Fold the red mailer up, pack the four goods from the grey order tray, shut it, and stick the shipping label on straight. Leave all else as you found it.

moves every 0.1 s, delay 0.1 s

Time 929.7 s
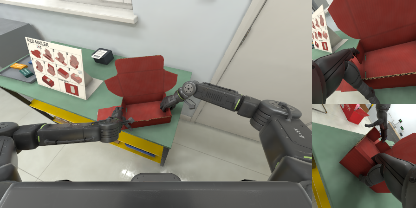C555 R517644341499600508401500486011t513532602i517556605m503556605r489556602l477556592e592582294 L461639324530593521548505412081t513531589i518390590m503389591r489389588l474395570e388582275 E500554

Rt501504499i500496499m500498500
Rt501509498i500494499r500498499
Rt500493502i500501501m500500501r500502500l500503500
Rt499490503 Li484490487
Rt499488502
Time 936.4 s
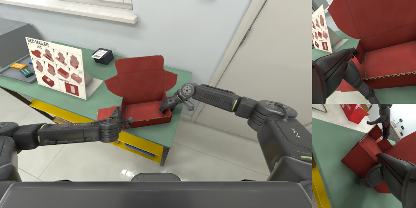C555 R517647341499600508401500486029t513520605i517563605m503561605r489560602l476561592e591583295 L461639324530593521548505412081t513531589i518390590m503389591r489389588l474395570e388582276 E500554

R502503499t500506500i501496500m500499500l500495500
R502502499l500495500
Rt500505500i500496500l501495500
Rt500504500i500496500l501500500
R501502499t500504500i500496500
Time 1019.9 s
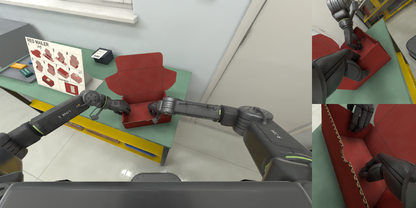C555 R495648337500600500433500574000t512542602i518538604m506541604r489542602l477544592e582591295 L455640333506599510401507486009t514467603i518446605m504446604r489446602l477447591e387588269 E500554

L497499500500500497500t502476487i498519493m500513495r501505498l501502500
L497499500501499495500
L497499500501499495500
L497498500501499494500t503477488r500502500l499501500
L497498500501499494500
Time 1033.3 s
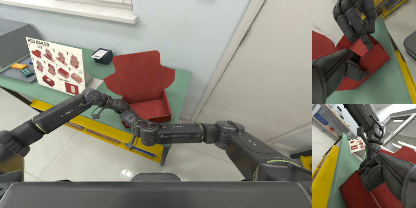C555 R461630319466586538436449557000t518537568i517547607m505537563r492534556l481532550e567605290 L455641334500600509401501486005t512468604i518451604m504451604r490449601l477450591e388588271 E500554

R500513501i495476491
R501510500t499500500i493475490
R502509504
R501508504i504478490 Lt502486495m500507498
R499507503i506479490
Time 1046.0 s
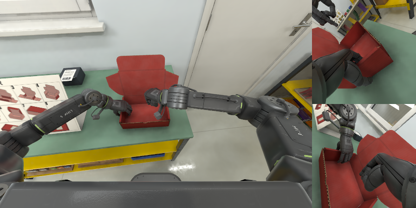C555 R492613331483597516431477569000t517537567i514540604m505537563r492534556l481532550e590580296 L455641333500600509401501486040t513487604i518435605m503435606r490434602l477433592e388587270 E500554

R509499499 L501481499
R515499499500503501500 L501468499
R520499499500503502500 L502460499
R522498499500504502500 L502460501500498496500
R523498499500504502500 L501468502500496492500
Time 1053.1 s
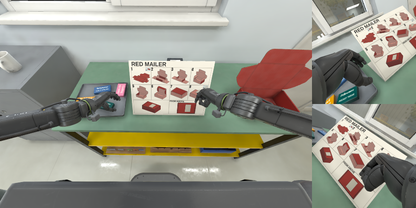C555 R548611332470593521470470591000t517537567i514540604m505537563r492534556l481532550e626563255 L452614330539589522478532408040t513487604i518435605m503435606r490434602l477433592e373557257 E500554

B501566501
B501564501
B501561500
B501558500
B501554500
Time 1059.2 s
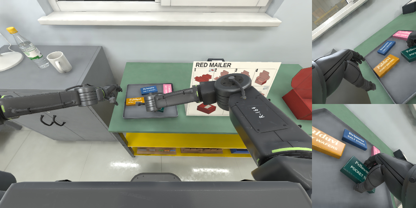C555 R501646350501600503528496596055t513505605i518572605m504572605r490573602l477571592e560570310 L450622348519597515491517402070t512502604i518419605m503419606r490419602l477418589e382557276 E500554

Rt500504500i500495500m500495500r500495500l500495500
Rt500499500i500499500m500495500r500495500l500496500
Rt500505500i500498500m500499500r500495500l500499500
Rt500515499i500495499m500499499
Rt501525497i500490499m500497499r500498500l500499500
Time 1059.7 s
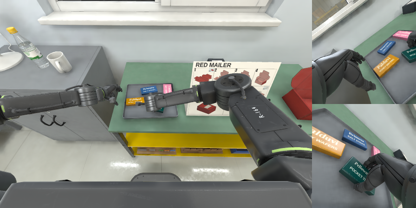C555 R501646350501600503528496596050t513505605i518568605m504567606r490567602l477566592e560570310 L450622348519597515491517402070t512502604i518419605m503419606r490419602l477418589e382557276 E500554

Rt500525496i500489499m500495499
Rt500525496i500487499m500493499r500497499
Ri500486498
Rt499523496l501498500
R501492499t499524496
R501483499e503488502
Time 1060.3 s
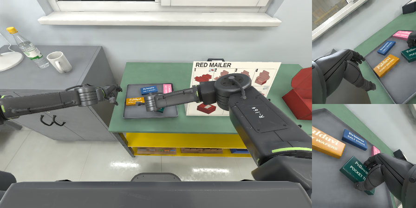C555 R501646350501600503528496596046t514508605i518568605m503568605r489567602l477565592e560570310 L450622348519597515491517402070t512502604i518419605m503419606r490419602l477418589e382557276 E500554

R504472498501498501500e509478504
R508465495501495501500e513464505
R517464491503490502500e525457502
R524465487504486502500 L502499500
R529468485504484503500 L505502502499499502500
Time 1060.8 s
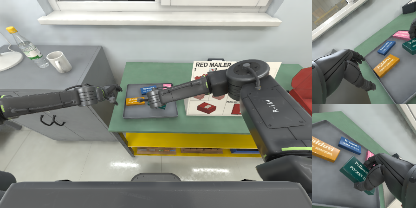C555 R504634348499600506521494598046t514508605i518568605m503567605r489567602l477565592e565560311 L450622348520597515491517402070t512502604i518419605m503419606r490419602l477418589e382557276 E500554

R531470484504482503500e549472486 L510505505498497503500
R534474483504482503500 L517509509496496505500
R538479483503481502500 L523512513494494507500
R541483482502481502500 L527515515493494508500
R542486482502481503500 L529516515493493508500
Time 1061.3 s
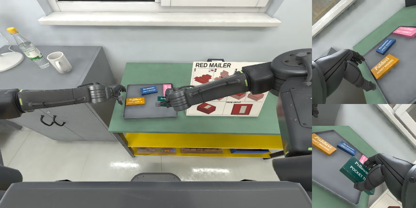C555 R517623342493599511495488599046t513508605i518568605m503567605r489567602l477565592e586548305 L455626352513599511496511401070t512502604i518419605m503419606r490419602l477418589e387558284 E500554

R543486481502481503500e560497455 L527519514494494507500e537506535
R542486481501482503500e558502449 L524521512495494506500
R542486481501482503500e556507442 L520523512495494506500
R541487482502482503500t498524496r501497500l499499500e550509439 L519524511496494505500
R536489484502484503500e538508445 L514527509497495504500
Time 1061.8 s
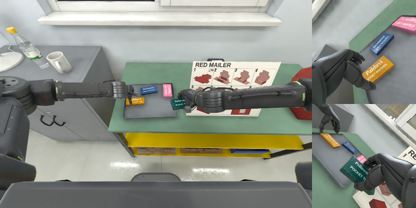C555 R534617334486598511469485594046t513508605i518568605m503567605r489567602l477565592e610547286 L465635358503600502504502400070t512502604i518419605m503419606r490419602l477418589e402561298 E500554

R528491487502487502500 L508530505
R516494492501492501500e516504473 L502528502
L499522500
R501498498t500524496l501498500 L499513500
L499506499
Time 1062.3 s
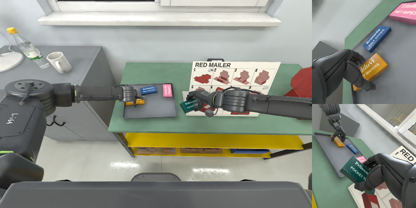C555 R543615331483598511456483588046t512508605i518567605m503568605r490568602l476565592e621549269 L468646360500600500508500400070t512502604i518419605m503419606r490419602l477418589e410567302 E500554

hold
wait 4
R499500499 L499499500
L498499500
hold
Rt501524496l499499500
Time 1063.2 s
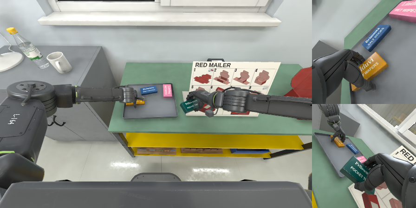C555 R543615331483598510456483588046t512508605i518567605m503568605r490568602l477564592e622549269 L467647360500600500508500400070t512502604i518419605m503419606r490419602l477418589e411568302 E500554

hold
hold
Lt500493500i500505500m500504500r500506500l500504502
hold
Li500505500m500504500l500504502
Lt500494500i500505500m500505500r500505500l500504501
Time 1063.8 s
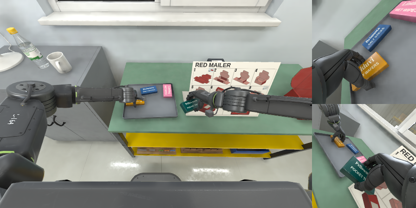C555 R543615331483598510456483588046t512508605i518567605m503568605r490568602l476564592e622549269 L467647360500600500508500400063t512498604i518423605m503422606r490423602l477421590e410568302 E500554

Lt500494500i500505500m500505500r500505500l500505501
Lt500494500i500505500m500505500r500505500l500505501
Lt500495500i500505500m500505500r500505500l500506500
Lt500495500i500505500m500505500r500505500l500505500
Lt500500501i499500500m500505500r500505500l500504500
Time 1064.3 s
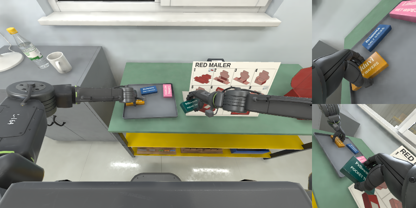C555 R543615331483598510456483588046t512508605i518567605m503568605r490568602l476564592e622549269 L467647360500600500508500400049t513491604i518429605m503429606r490430602l477428592e410568302 E500554

Rt502524496l501499500 Li500499500m500506500r500499500l500505500
Lt500492500i500503500m500501500r500501500l500503500
Lt501482497i500509499m500502499r500501500
Lt502474494i500513498m500504498r500503500
Lt501477495m500506498
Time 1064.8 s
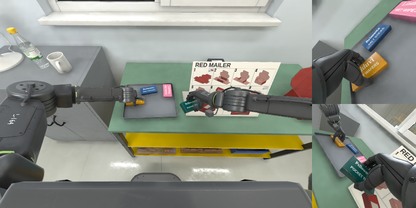C555 R543615331483598510456483588046t513508605i518568605m503568605r490567602l477564592e622549269 L467647360500600500508500400046t513490605i518431605m503431606r490432602l477435592e410568302 E500554

Lt501477495i500514498m500509498r500504500l500502500
hold
hold
L500492499t500477495
L500483498
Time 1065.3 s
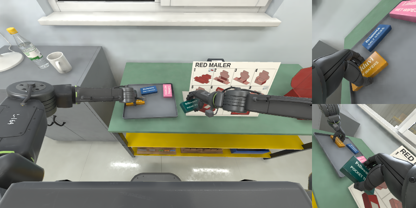C555 R543615331483598510456483588046t514508605i518568605m503568605r490567602l477563592e622549269 L467647360500600500508500400044t513488604i518431605m503432605r489432602l477436592e410568302 E500554

L499471495501502499500
L497462490501504499500e482478494
L494459482503509498500
L491460475505513497500
Rt500524495i499487498 L488463469506517496500
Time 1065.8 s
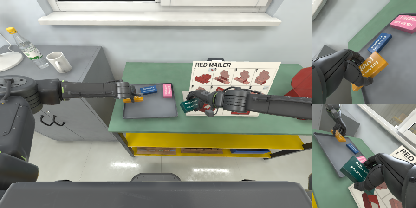C555 R543614331483598510456483588046t514508605i518568605m503568605r490567602l477563592e622549268 L466633356501600503501503400044t513488604i518431605m503432605r489432602l477436592e405562300 E500554

L486466466506518495500
L485470464505520495500e461483463
L484475463504520495500
L483478462504521495500
L483480462503521495500
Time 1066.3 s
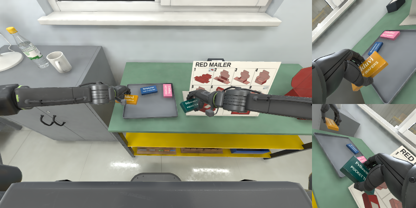C555 R543614331483598510456483588046t513509604i517568605m503568605r490567602l477563592e622549269 L460620343510599510475512404044t513488604i518431605m503432605r489432602l477436592e388554286 E500554

L485482467503518496500
L489486473502514496500t499477495m501507499r501504499
Rt499524496m501493498r500496499 L493491482501509497500
hold
hold
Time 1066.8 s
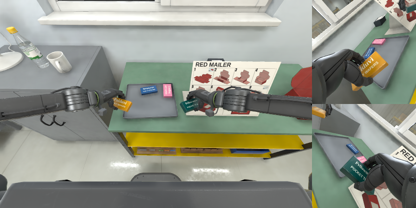C555 R543614331483598510456483588046t513508604i517568605m504567605r490567602l477563592e622549269 L456614332517598511456517412044t512488604i518431605m504431605r490432602l477436592e377552269 E500554

hold
hold
hold
B500498500
B500493500
B500487500
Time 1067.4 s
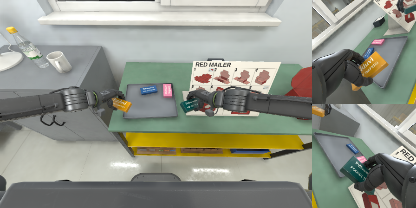C555 R543614331483598510456483588046t513508604i517567605m504567605r490567602l477563592e622549269 L455614331518598510455517412044t512488604i518431605m504431605r490432602l477436592e377551268 E500554

B500481500
B500475500
B500470500
B499465500
B499460500
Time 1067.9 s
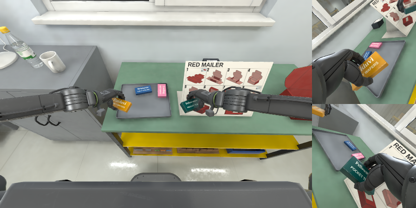C555 R544614331483598510456483588046t513508604i517567605m504567605r490567602l477563592e622549269 L456614331518598510455517412044t512488604i518432605m504431605r490432602l477436592e377551268 E500554

B500455500
L502499499 B500451500
B499447501
B499443501
B500440500
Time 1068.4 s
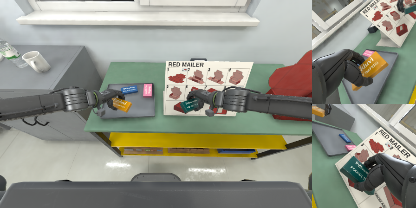C555 R544614331483598510456483588046t513508604i517567605m504567605r490567602l477563592e622549268 L456614331518598510455517412044t512488604i518432605m504431605r490432602l477436592e377551268 E500554

B500437500
B499434500
B499431500
B499430500
Lt501477495i499513499r500504500l501500500 B499429500
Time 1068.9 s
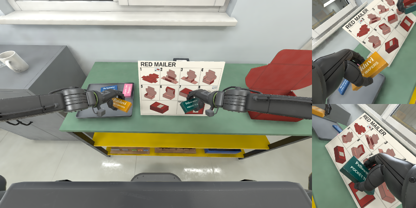C555 R543614331483598510456483588046t513508604i517567605m504567605r490567602l477563592e622549269 L456614331518598510455517412044t512488604i518432605m504431605r490432602l477436592e377551268 E500554

B499428500
B500427501
B500427501
B499427500
B499428500
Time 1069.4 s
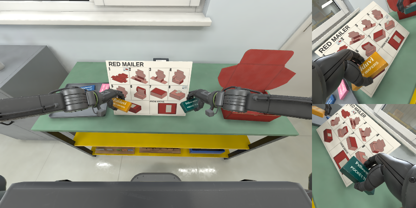C555 R543614331483598510456483588046t513508604i517567605m504567605r490567602l477563592e622549269 L455614331518598510455517412044t512488604i518431605m504431605r490432602l478436592e377551268 E500554

B499430500
B499432500
B500434500
B500437501
B499440501
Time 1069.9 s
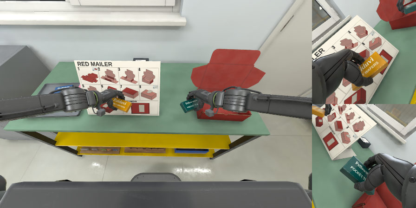C555 R543614331483598510456483588046t513508604i517567605m504567605r490567602l477563592e622549269 L455614331518598510455517412044t512488604i518431605m504431605r490432602l478436592e376552268 E500554

B499443500
B500446500
B500451500
B499455500
B499460500
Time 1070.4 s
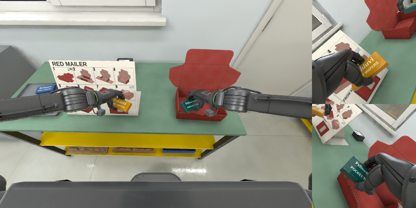C555 R543614331483598510456483588046t513508604i517567605m504567605r490567602l477563592e621549269 L455614331517598510455517412044t512488604i518431605m504431605r490432602l478436592e376551268 E500554

B500465500
B500471500
B500476500
B500481500
Rm500494499r500497500 B500486500
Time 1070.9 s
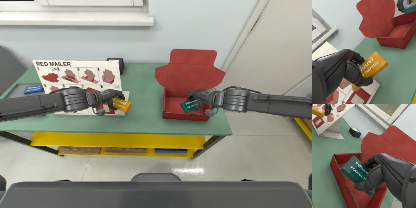C555 R543614331483598510456483588046t513508604i517567605m504567605r490567602l477563592e621549269 L455614331517598510455517412044t512488604i518431605m504431605r490432602l478436592e376551268 E500554

B500492500
B501495500
B505489497
B511475493
B517462490
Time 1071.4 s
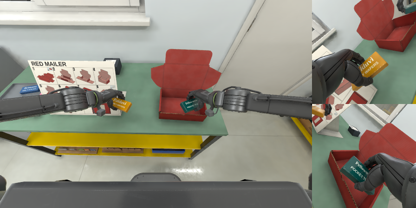C555 R544614331483598511456483588046t513508604i517567605m504568605r489567602l477563592e623549269 L456614331518598510455518412044t512488604i518431605m504431605r490432602l478436592e378552269 E500554

B521454488
B522451488
B520454489
B516464491
B510478494
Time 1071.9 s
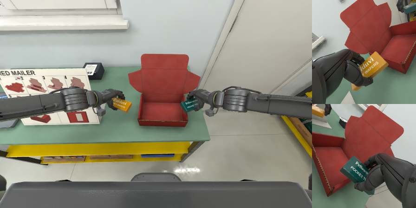C555 R543615331482598510456483588046t512508604i517567605m504568605r489567602l477563592e620549268 L455614331517598510455517412044t512488604i518431605m504431605r490432602l478436592e375551267 E500554

hold
Lt502477495r500504499l499500500
hold
hold
hold
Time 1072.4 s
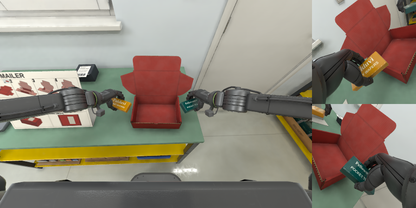C555 R543614331483598511456483588046t512508604i517567605m504568605r489567602l477563592e623549269 L455614331518598510455517412044t513488604i518431605m504432605r490432602l477437592e377552268 E500554

hold
hold
hold
R492500500499494496500
R485502503497488493500
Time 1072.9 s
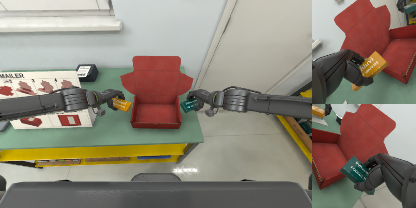C555 R543614331483598510456483588046t512508604i517567605m504568605r489567602l477563592e622549269 L455614331518598510455517412044t514488604i518431605m504432605r490432602l477437592e377551268 E500554

R478503505496483490500 Lt500477495i500514498m500507499l501500500
R476503506496482490500e477487535
R476502505496482490500
R477502504497482490500e475490531
R478502503498481493500e478494526
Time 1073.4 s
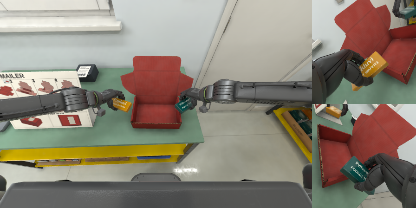C555 R536616333494600503436494577046t512508604i517567605m504568605r489567602l477563592e614544280 L455614331518598510455517412044t513488604i518432605m503432606r490432602l478437592e377552268 E500554

R478503502499479496500
R478503503499478499500
R479503503500478500500e482499518
R479502504501479500500e484506516
R479502504501479500500t501524496r500496499l499500500
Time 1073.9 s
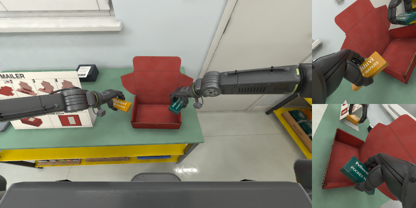C555 R527618334500600499416501554046t512508604i517567605m504568605r489567602l477563592e606542290 L455614331518598510455517412044t513488604i518432605m503432606r490432602l478437592e377552268 E500554

R479504505500478501500
R479507505500478501500
R479514506501478502500
R480520507501479502500 Lt499477495
R481525508501480503500
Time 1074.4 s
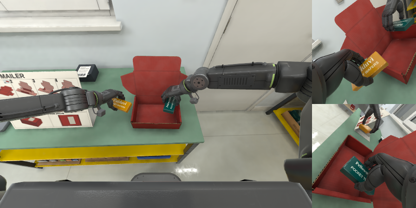C555 R517620337500600500403500525046t512508604i517567605m504568605r489567602l476563592e599547297 L455614331518598510455517412044t513488604i518432605m503432606r490432602l478437592e377552268 E500554

R482528507501481503500
R487534505501487503500
R492540503e483530506
R497541501
R500537499
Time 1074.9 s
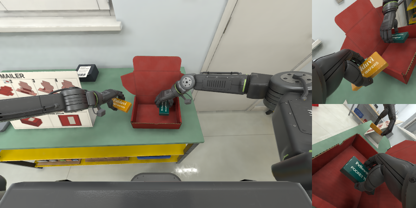C555 R511633340496600500400496502046t512508604i517567605m504568605r489567602l476563592e591562302 L456614331518598510455517412044t512488604i518432605m503432606r490432602l478436592e377552268 E500554

R501529499
R501521500
R501513500
R500508499
hold
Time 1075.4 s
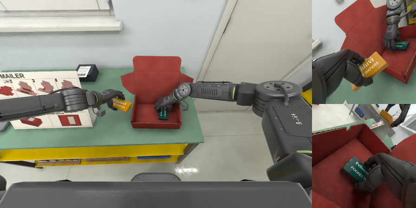C555 R510646340496600500400496502046t512508604i517567605m504568605r489567602l476563592e587569302 L455614331518598510455517412044t512488604i518432605m503432606r490432602l478436592e377552268 E500554

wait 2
Rt501518498i500490499m500495499r500497500
Rt500506500i500497500m500498500r500499500
Rt500499500i500501500m500501500r500501500l500501500
Rt500499500i500501500m500502500r500502500l500502500
Rt500499500i500502500m500502500r500502500l500503500
Rt500498500i500502500m500503500r500503500l500503500
Rt500495500i500506500m500505500r500506500l500508500
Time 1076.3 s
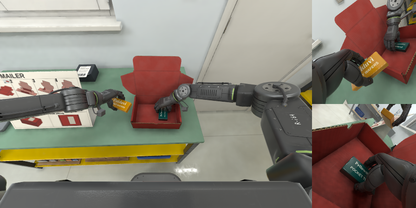C555 R510646341496600501400496502051t513506604i517569605m504569605r489569602l476565591e587570302 L456614331518598510455517412044t512488604i518432605m503432606r490432602l478436592e377552268 E500554

Rt500493500i500508500m500508500r500509500l500515498
Rt500496500l500513498
Rl500506499
hold
hold
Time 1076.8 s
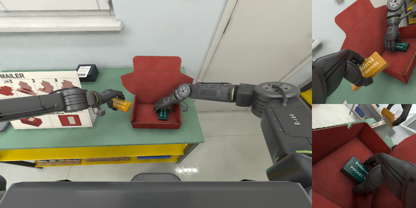C555 R510647340496600500400496502065t513500604i517578605m503578605r489578602l476580590e587570302 L456614331518598510455517412044t512488604i518432605m503432606r490432602l478436592e377552268 E500554

hold
hold
R501499499
R502499499
hold
Lt501477495i499513498
Rt500501500
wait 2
R500491499
